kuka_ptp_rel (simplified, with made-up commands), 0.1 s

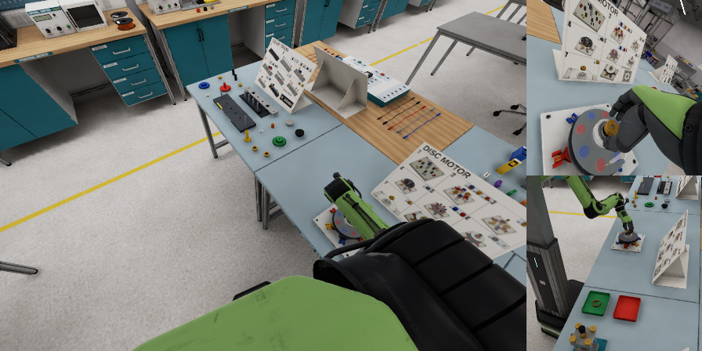R joints -12 34 95 -107 126, 263 -467 105, -3 -7 -100, -58 -81 7, 40, tips 15 19 124, 24 74 126, 6 75 125, -10 40 63. Torso joints 897. Base. Head -22 56. Camera 116 -27 840, 52 -21 -83, -38 -93 0

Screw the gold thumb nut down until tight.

PTP_REL {A1 -0.90, A2 0.34, A3 0.81, A4 1.19, A5 -1.13}
GRIP(40.1)
